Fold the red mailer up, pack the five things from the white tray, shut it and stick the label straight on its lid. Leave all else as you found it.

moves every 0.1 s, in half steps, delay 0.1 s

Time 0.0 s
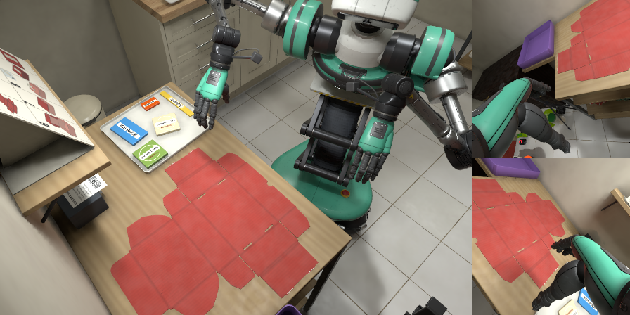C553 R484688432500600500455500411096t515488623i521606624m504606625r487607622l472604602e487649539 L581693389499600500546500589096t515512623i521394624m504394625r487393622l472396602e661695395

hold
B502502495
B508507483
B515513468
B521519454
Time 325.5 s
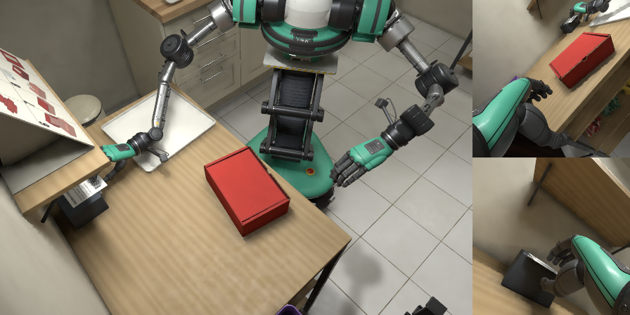C553 R391720396438550440464413466034t515523624i521571625m504571625r487572622l473574609e445689513 L574702384480598493592521534083t515502624i521404625m504404626r488404622l472404607e656685456

Rt500505500i500496500m500496500r500494500l500495500
Ri500496500m500496500r500494500
Rt500504500i500496500m500496500r500494500l500495500
Rt500504500i500496500m500496500r500494500l500495500
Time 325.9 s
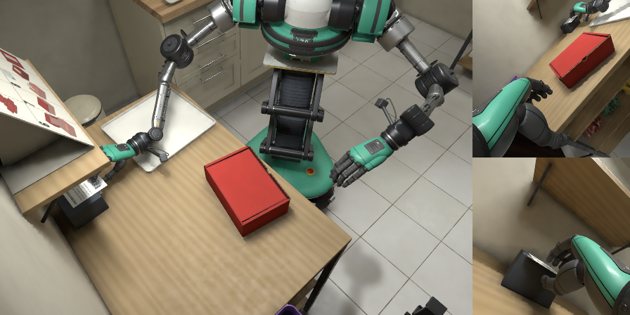C553 R391720396438550440464413466024t515528624i521567625m504567625r487565622l473569609e445689513 L574702384480598493592521534083t515502624i521404625m504404626r488404622l472404607e656685456

Rt500504500i500496500m500496500r500494500l500495500
Rt500504500i500496500m500496500r500494499l500495500
Rt500504500i500496500m500496500r500494499l500495500
Rt500504500i500496500m500496500r500494500l499495500
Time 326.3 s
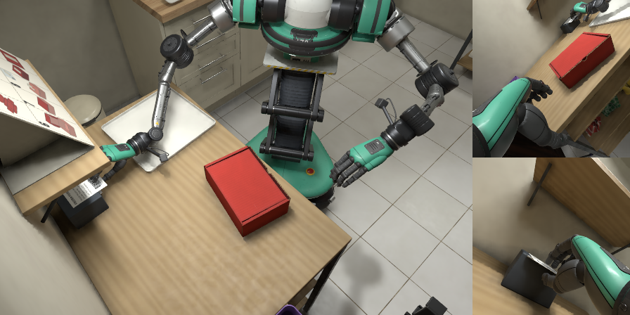C553 R391720396438550440464413466015t515532624i521562625m504562625r487558622l473563609e445689513 L574702384480598493592521534083t515502624i521404625m504404626r488404622l472404607e656685456

Rt500504500i500495500m500496500r500495500l500495500
Rt500504500i500495500m500495500r500498500l500495500
Rt500504500i500495500m500495500r500501500l500494500
R500500500t500504500i500495500m500495500
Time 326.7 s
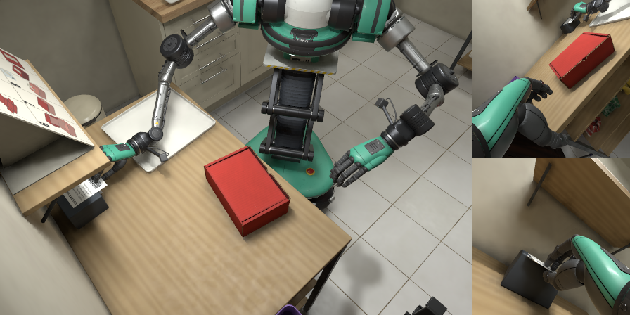C553 R391720396438550440464413466004t515538624i521557626m504557625r487555622l473556609e445689513 L574702384480598493592521534083t515502624i521404625m504404626r488404622l472404607e656685456

Rt500505500i500500499m500501500
Rt500501499i500498499m500499499r500499500l500497500
Rt501512495i499492497m500496498r501497499l500498500
Rt503522490i499485495m500492497r501496498
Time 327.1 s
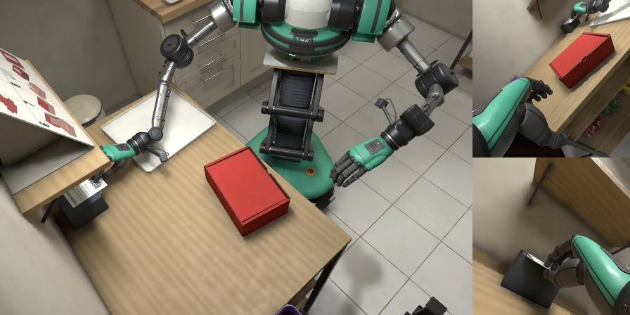C553 R391720396438550440464413466001t515540624i521556625m504557625r487555622l472552609e445689513 L574702384480598493592521534083t515502624i521404625m504404626r488404622l472404607e656685456

Rt504528486i499482492m501490495r501495498
Rt503526487m501490495
Rt503525488
hold
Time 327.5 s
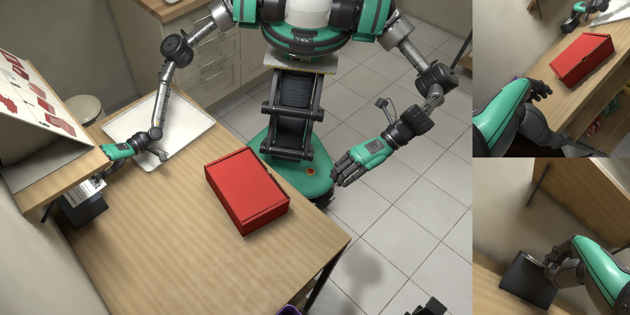C553 R391719396437549440464413466000t517543623i526553625m505555625r488553621l472552609e445689513 L574702384480598493592521534083t515502624i521404625m504404626r488404622l472404607e656685456

Rt502525487
hold
hold
R501490497
R499472494i493483492
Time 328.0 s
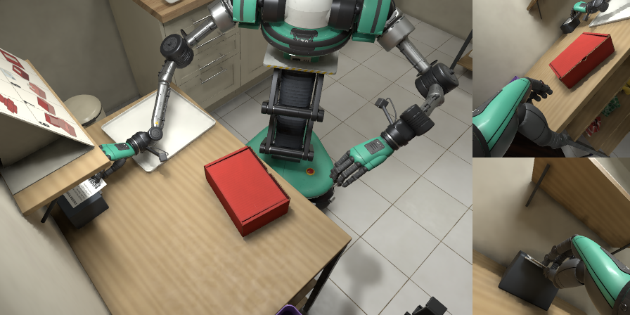C553 R391718396437549440464413466000t517543623i527553625m505554624r488553621l472552609e445689513 L574702384480598493592521534083t515502624i521404625m504404626r488404622l472404607e656685456

R497462493
R495458494
R492458493t504523489i500484493e490480498
R491458491
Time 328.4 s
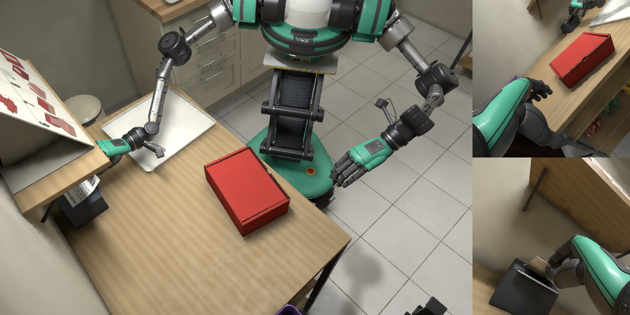C553 R390711395438550440464413466000t514544622i518554625m504554624r488550620l472552609e444687513 L574702384480598493592521534083t515502624i521404625m504404626r488404622l472404607e656685456

R489460490
R489462490
R492460493
R496456497
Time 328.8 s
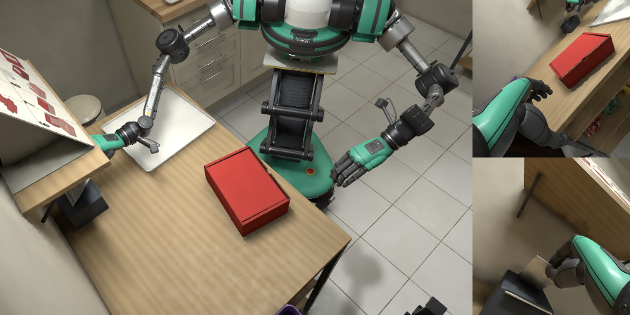C553 R387702392438550440464413466000t514544622i517554625m504554624r488550620l472552609e442683512 L574702384480598493592521534083t515502624i521404625m504404626r488404622l472404607e656685456

R509448509
R525442524
R541456540
R550478549
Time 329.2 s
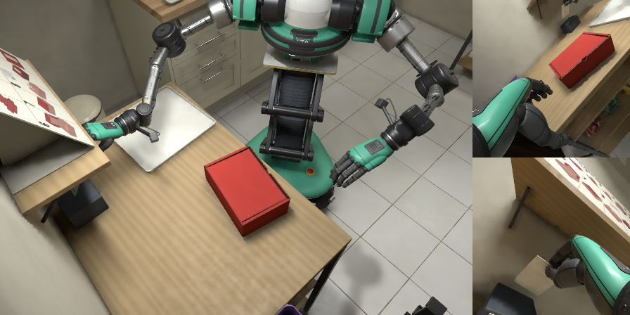C553 R391692396438550440464413466000t514545622i517554625m504554624r488550620l472552609e440680517 L574702384480598493592521534083t515502624i521404625m504404626r488404622l472404607e656685456

R540490538
R524496522t504522490i503482492e491482524
R511500510
R504500503
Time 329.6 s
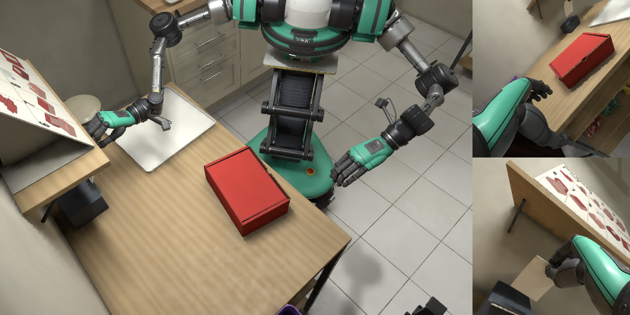C553 R398690403438550440464413466000t515545623i519554625m504554624r488550620l472552609e436675526 L574702384480598493592521534083t515502624i521404625m504404626r488404622l472404607e656685456

hold
hold
hold
B500503495
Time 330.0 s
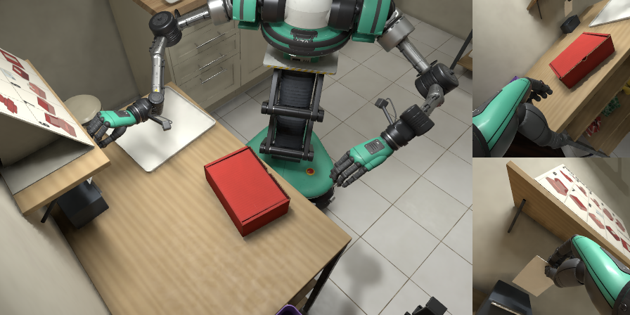C553 R398690403438550440464413466000t515545623i519554625m505554624r488550620l472552609e436675526 L574702384480598493592521534083t515502624i521404625m504404626r488404622l472404607e656685456

B501510486
Rt502521489 B501517476
B501524467
B502530457
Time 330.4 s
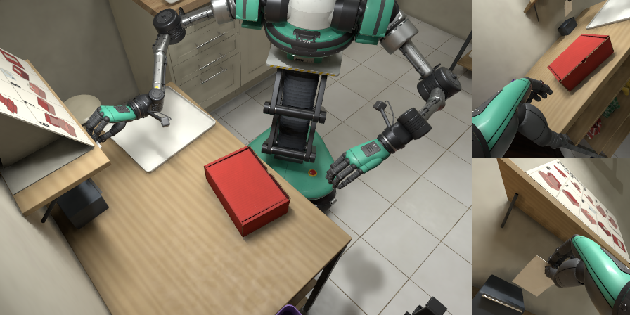C553 R396690413434550444462413468000t515545623i519554625m505554624r488550620l472552609e443675532 L570702382480598494594521528083t515502624i521404625m504404626r488404622l472404607e657685448

B504536448
B504541441
B504546435
B505550430
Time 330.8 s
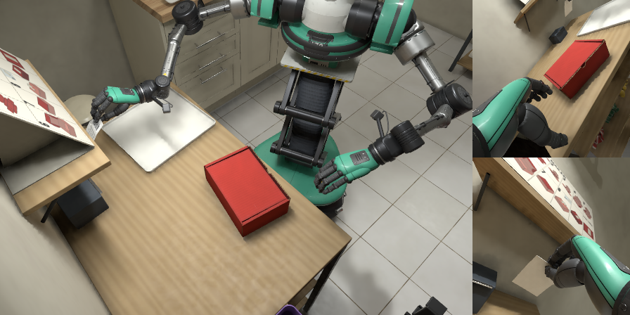C553 R394690434426550455457413474000t515545622i519554625m505554624r488550620l472552609e455675543 L561702377479598497597521513083t515502624i521404625m504404626r488404622l472404607e657685432

B506553425
B506554422
B506555420
B507556420
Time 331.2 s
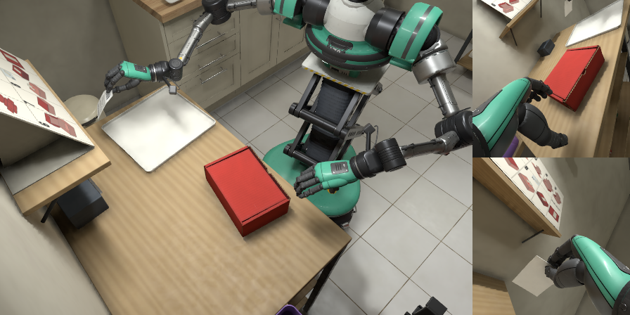C553 R398690466418550473453413485000t515545622i519554625m505554624r488550620l472552609e481675558 L547702373479598502597521491083t515502624i521404625m504404626r488404622l472404607e653685405

B507555421
Rt501520490i500481491 B506553424
B505551428
B505547433
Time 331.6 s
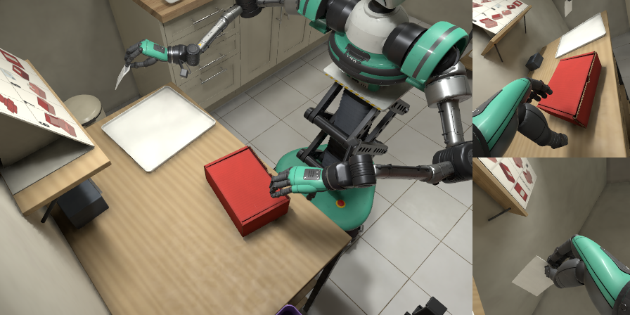C553 R410690501413550495450413498000t515544623i522553625m505554625r488550620l472552609e519675569 L530702372480598508591521466083t515502624i521404625m504404626r488404622l472404607e639685372

Ri498484492 B504543439
B503538446
Rt503521490i495488494m500490495 B503532454
Rt504522490i493493497m500488494 B502526463
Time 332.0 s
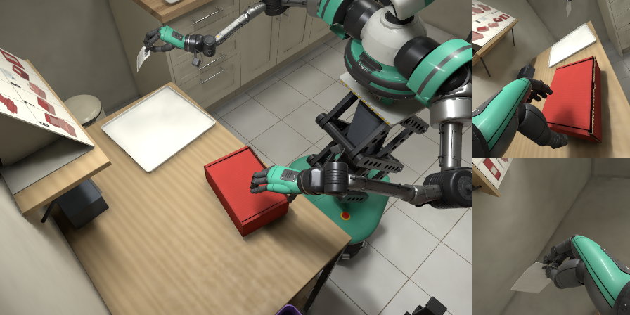C553 R421690519414550509451413505000t513544623i527549624m505556626r488550620l472552609e537675570 L520702373482598511585521452083t515502624i521404625m504404626r488404622l472404607e629685358

Rt505522490i494491496 B501519472
Rt507521490i497487494 B501512482
Ri498484492l500499500 B500506492
hold
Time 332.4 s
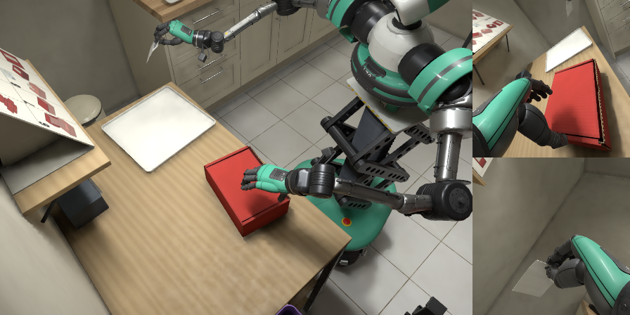C553 R427690527415550515451413509000t512544622i520552625m503556625r488550620l472551609e549675569 L515702374482598512581521446083t515502624i521404625m504404626r488404622l472404607e621685350

hold
hold
Rt508521490i498485493
hold
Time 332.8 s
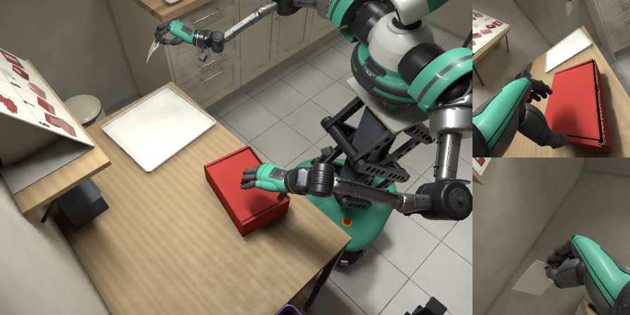C553 R427690528415550515451413509000t512544622i520552625m503556625r488550620l473551609e549675569 L515702375482598512581521446083t515502624i521404625m504404626r488404622l472404607e621685350

hold
Ri503482492
hold
hold
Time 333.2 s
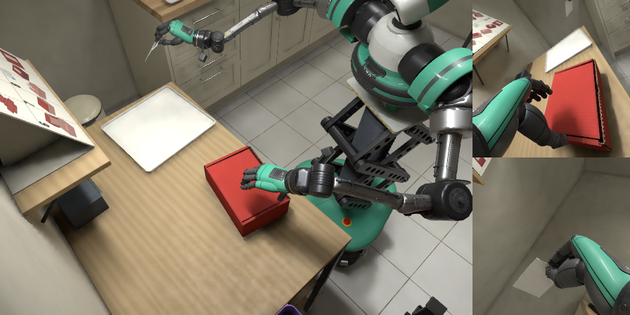C553 R427690528415550515451413509000t513544623i517553625m504554625r488550620l473551609e549675569 L515702375482598512581521446083t515502624i521404625m504404626r488404622l472404607e622685350

R524498460500492500500 L496500499498502500500t500493501i500505500m500504500r500505500l500505502
R546498419500486498500 L492498499498504498500t500487501i500511500m500510500r500510500l500510503
R554498407500484498500 L493498497499504496500t500487500i500512500m500511500r500512500l500512502
R555500405500484498500 L493500497498504498500t500490500i500512500m500512500r500512500l500511500
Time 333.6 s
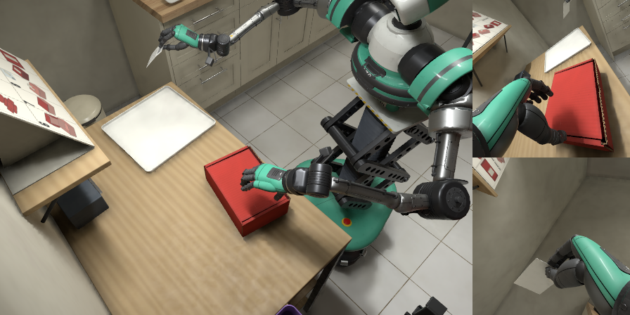C553 R434690516414550509450414505000t513544623i518553625m504554625r488550620l473551609e549675569 L514702374484598511581520444067t515493625i521412625m504411626r488411622l473413610e620685350

R554500407500484498500 L492500499496504497500t500491500i500512500m500512500r500512500l500507499
R554500407500484498500e490506488 L492500499496506497500t500490500i500512500m500512500r500512500l500508499
R552500406500482498500 L493498497498506498500t500491500i500512500m500513500r500512500l500510500
R552498406500482500500 L492498499498504498500t500490500i500505500m500506500r500505500l500505500
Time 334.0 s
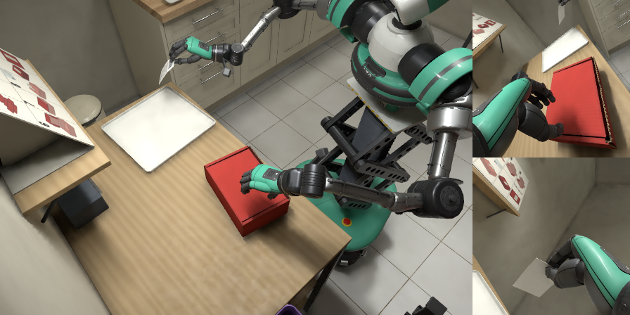C553 R447689493414551497449414498000t513544623i518553625m504554625r488550620l473551609e548678567 L512702374487599510578517440036t515480625i521429626m504428626r488428622l473427609e615684352

R555500405500482498500 L492500499496504497500t500497500i500505500m500506500r500505500l500505500
R555498405500484498500 L491498496496504497500t500496500
R552498406500484498500e482518466 L491498496498504498500t500498499m500502499
R552500406500482498500e480518464 L492500499498504498500t500491498i500505499m500503499
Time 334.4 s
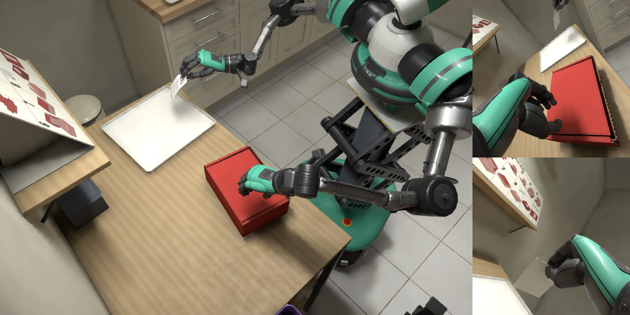C553 R458689474415552488449415492000t514544623i518553625m504554625r488550620l473551609e545682562 L510702373489599508577514438026t515475625i521434626m504433626r488433622l473431609e613684352

R552498406500482498500e481522460 L492500499498504498500t500498500i500501500m499500500
R554500407500482498500e482524456 L492500499496504497500i500499500
R554498407500484500500e483522450 L492496499496506497500m500499500
R554500407500484500500e484522446 L493498497498506498500
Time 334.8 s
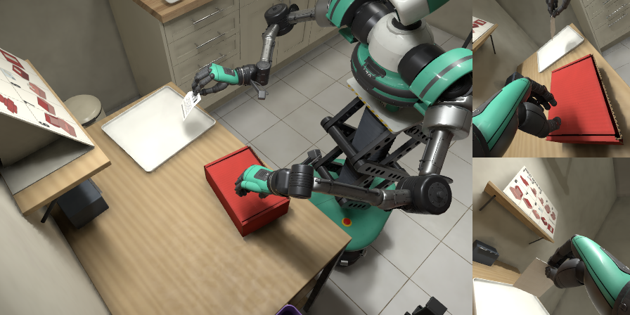C553 R470689453418553478449415485000t514544623i518553625m504554625r488550620l473551609e541687553 L509702373491599507575511435022t515472624i521435625m504434625r488433622l473432609e609683353

R552496406498482498500e484522444 L492500499498504498500
R552498406500482498500e485520440 L492500499496504497500
R552500406500484498500e488518437 L493500497496504497500
R552498406500484498500e490516433 L490498498498504498500
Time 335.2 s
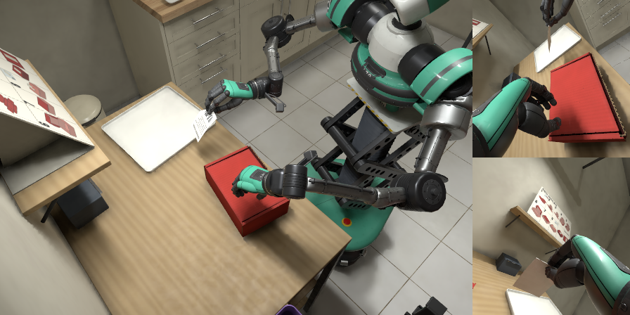C553 R483689429423554467451416478000t514544623i518553625m504554625r488550620l473551609e537692537 L507702372494600505573508432023t515472624i521434625m504434625r488433622l473432609e605681355

R554498407500484498500t506521491i502481491m501491495e493514431 L490498498498504498500
R554500407500486498500e495514428 L492498499498504498500
R554502407498490500500e502514417 L492498499496506497500
R554508407e509514410 L492500499496506497500
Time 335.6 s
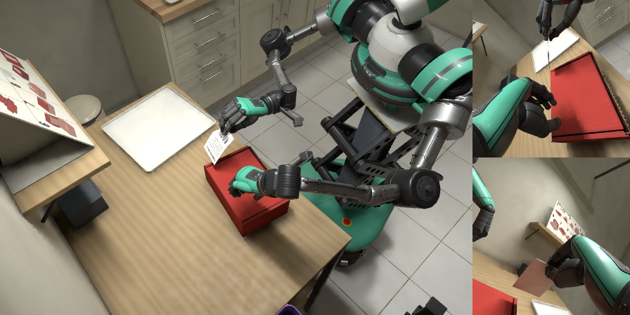C553 R493688411427555460452416474000t514543623i518553625m504554625r488550620l473551609e536695525 L505702372496600504571506430023t515472624i521434625m504434625r488433622l473432609e602680356

R549512414e514512413 L494500497498504498500
R542514429e516510428 L494498499498502498500
R526508460 L496498499
hold
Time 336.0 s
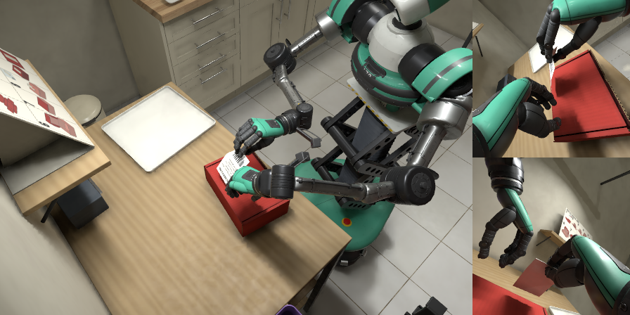C553 R503691393427554459453416473000t514543623i518553625m504554625r488550620l473551609e538697506 L504702371498600503569504427023t515472624i521434625m504434625r488433622l473432609e599678358

R500500502500500500500
hold
R500502502
R504516503494500497500
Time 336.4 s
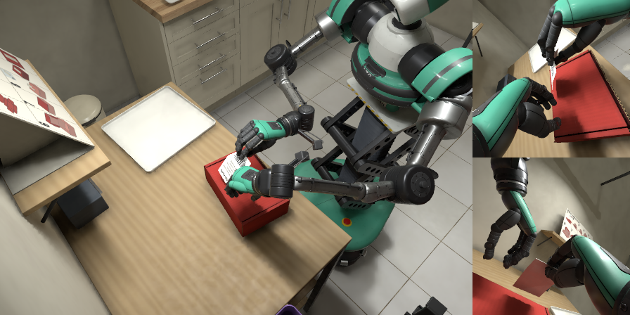C553 R503691393427554459453416474000t514543623i518553625m504554625r488550620l473551609e539698504 L503702371498600503569503428023t515472624i521434625m504434625r488433622l473432609e599678358

R505532505489500494500
R507536507
R511532508 L500500502
R515528509 L497500506
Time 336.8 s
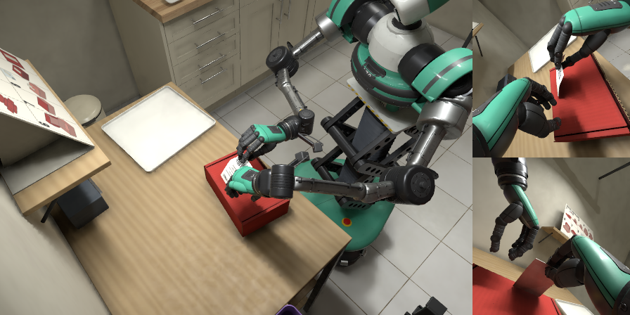C553 R505698394428554456450416478000t514543623i518553625m504554625r488550620l473551609e541701506 L503702371498600503569504428023t515472624i521434625m504434625r488433622l473432609e599678358

R519528510 L494502511
R520528510 L491504517
R518530512e506508509 L488504522
R516532511e504506509 L487504526
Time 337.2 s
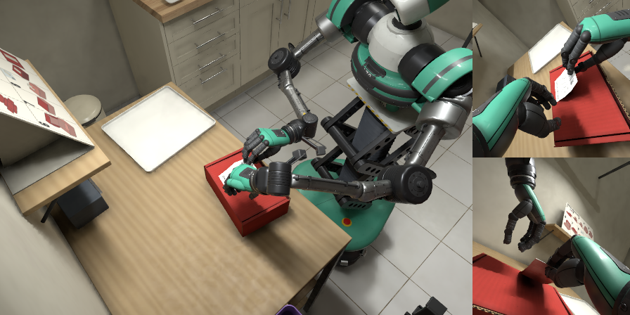C553 R509704396428554456450416478000t514543623i518553625m504554625r488550620l473551609e543704508 L502702374498600503569504428023t515472624i521434625m504434625r488433622l473432609e598678359

R513530509 L487504526
R509526504 L488506522
R507520503 L491504515
L495500507
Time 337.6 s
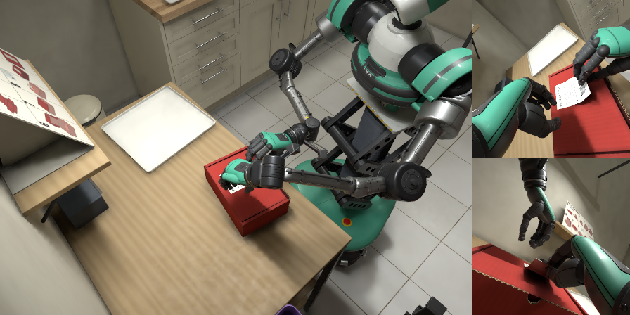C553 R511710398428554456450416478000t514543623i518553625m504554625r488550620l473551609e544706510 L499704379498600502569503427023t515472624i521434625m504434625r488433622l473432609e595679361

R502502500
hold
L502500500
L499500504
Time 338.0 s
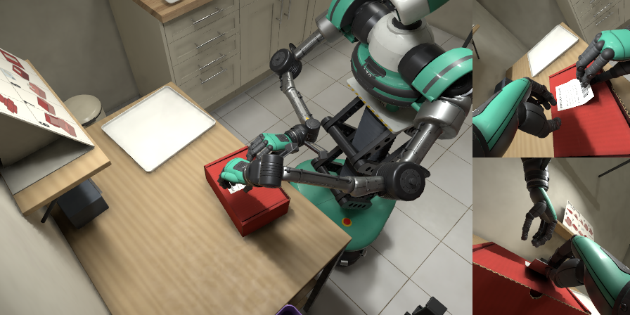C553 R511711398428554456450416478000t514543623i518552625m504554625r488550620l473551609e545706510 L499704380498600502569503428023t515472624i521434625m504434625r488433622l473432609e595679361

L488504522500502500500
L476510542
L470514549
L471518547500502500500
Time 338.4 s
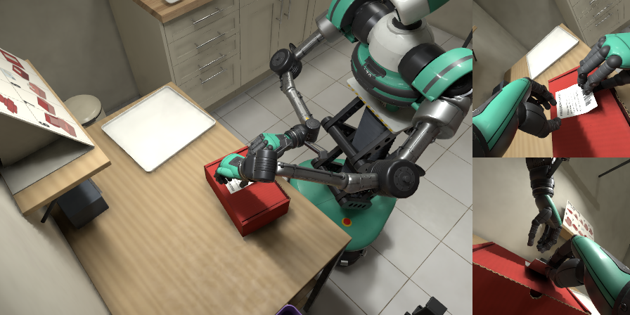C553 R511711398428554456450416478000t514543623i518552625m504554625r488550620l473551609e545706510 L495705386498600503568503427023t515472624i521434625m504434625r488433622l473432609e592679364

L479534535
L490546520
L497542507
L500528502
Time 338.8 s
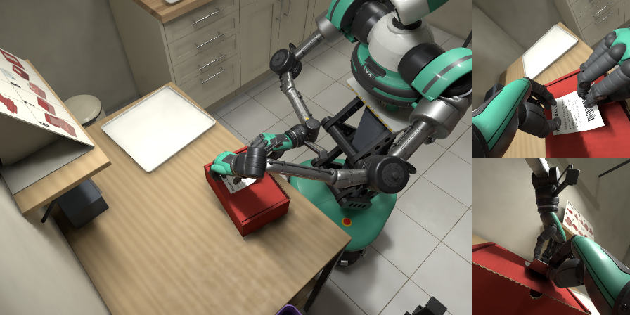C553 R511711398428554456450416478000t514543623i518552625m504554625r488550620l473551609e545706510 L491714392498600503568503426023t515472624i521434625m504434625r488433622l473432609e589682369

L500522500
L502520500
L502520498
L500520498
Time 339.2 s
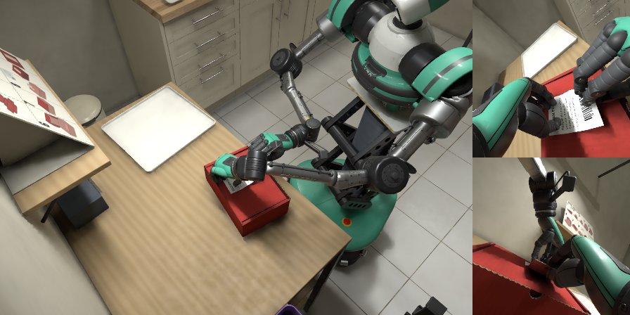C553 R512711398428554456450416478000t514543623i519552625m504554625r488550620l473551609e545706510 L491715392497600503568504426023t515472624i521434625m504434625r488433622l473432609e589683369

Lt500501500
hold
Rt504517493i501485493m500494497
R498496500t501506498i501495498m500498499 L500516500t499502501
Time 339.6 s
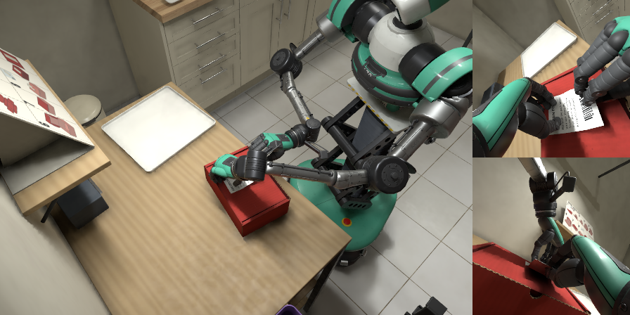C553 R512711398428554456450416478000t514543623i518552625m504554624r488550620l473551609e545706510 L491716392498600502568503426023t515472624i521434625m504434625r488433622l473432609e589683369

R498490500t500499500i500501500m500501500r500501500l500501500 L500512500t500499500i500502500
R498488500t500499500i500501500m500501500r500502500l500502500 L500510498t500495499i500504499m500501500
R498488500t500498500i499502500m500502500r500503500l500503500 L500510498t501494499m500502500
Rt500498500i500502500m500503500r500503500l500503500 L500508500t500501501i500498500m500500501
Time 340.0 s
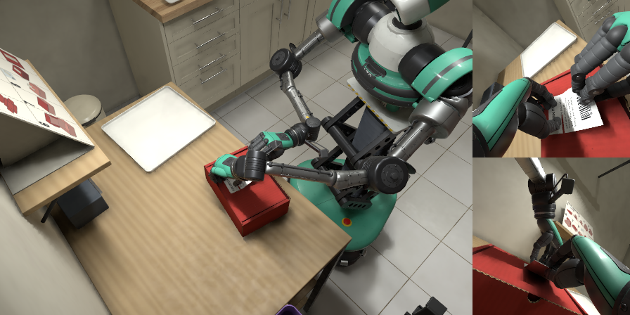C553 R511709398428554456450416478000t514541624i518554625m504555625r488551620l473552609e544706510 L491716392498600502568503426020t516471624i521437625m504434625r488433622l473432609e589683369

Rt500494500i500506500m500506500r500507501l500505500 Lt499502501
R502498500t501487499i501511500m500511500r500512501l501512500 Lt499503501m500499500
Rt501483499i502513500m500511500l500513500 Lt499503501m500498500
R502498500t501485499r499510501
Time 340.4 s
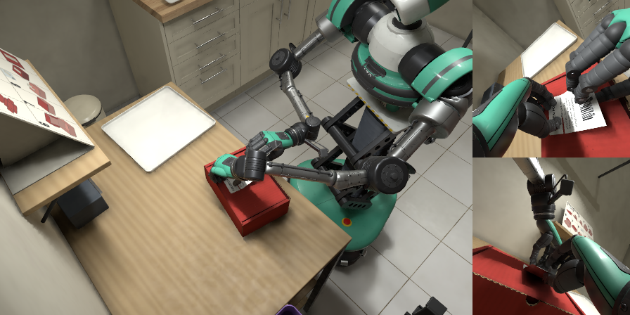C553 R511709398428554456450416478019t514530624i519562625m504564625r488561621l473561609e544706510 L491715392498600503568503426022t516471624i521434625m504435625r488433622l473432609e589683369

Rt501490499r499507501l499508500
Rm500501501 Lt498503501
Rt500498500 Lt497503501m500501500
Rt499500500i501500500
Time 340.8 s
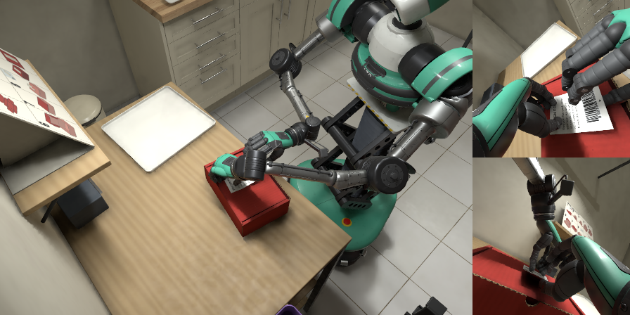C553 R511708398428554456450416478036t516518623i520569625m503569625r487569622l472571609e544706510 L491715393498600503568503426023t517472624i521434625m504433625r488433622l473432609e589683369

Rt499502501
Rt499503501 Lt496503500
Rt499504501
R509498506t499504500 Lt496504500
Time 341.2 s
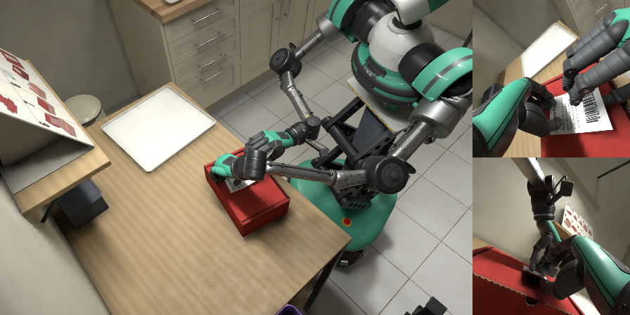C553 R512708398428554456450416478034t515520624i521569625m503569626r487570622l472572609e544706510 L491715393498600503568503426022t516472625i521434625m504434625r488433622l473432609e589683369

R520494512t499504500
R530490516t499503500
R533488519e500502512 Lt495503500
R518478546502498498500e490492541
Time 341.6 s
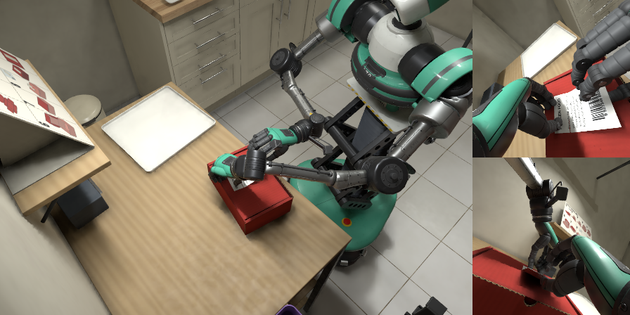C553 R516707401428554456450416478030t516524625i521569625m503569626r487570622l472572609e545707512 L491715393498600503568503426024t517473624i521434625m504434625r488433622l473432609e589683369

R491466582505498495500e480480582 Lt494502500
R465462597510494488500t499501499e474464603
R446460592516490483500e474446607 Lt497501501
R437458586518490479500e476430603 L499498496503500493500t499500501
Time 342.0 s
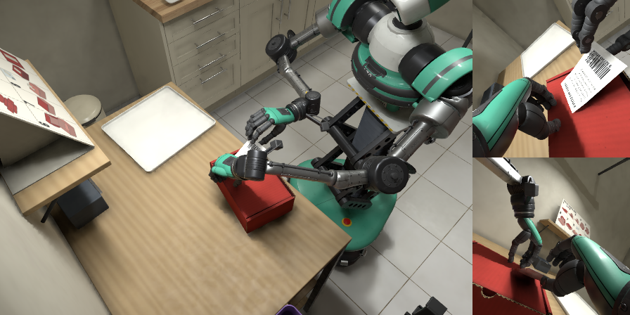C553 R511700420435563457445422469029t515525624i521569625m503569626r487570622l472572609e540699532 L491715393498600502568503426025t513474624i521434625m504434625r488433622l473432609e589683369

R437458584521490477500e485420599 L499486496509500485500
R442460579518490479500e493422588 L520482510508502489500t501499500
R452464568516490483500t500499500 L551492530t502499499e539520469
R473478544510494490500 L550512526t503499499
